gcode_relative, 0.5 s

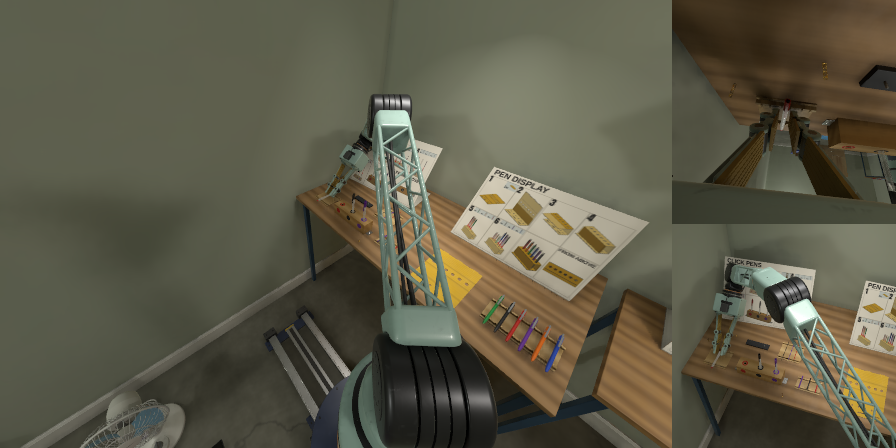R 814 -440 33, 0 73 -68, -100 0 0, 20. Camera 45 157 684, 58 -47 -67, -63 -78 0

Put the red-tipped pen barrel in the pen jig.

G91 G1 X0.0 Y0.0 Z0.0 A0.2 B0.1 C-0.1 S1.2
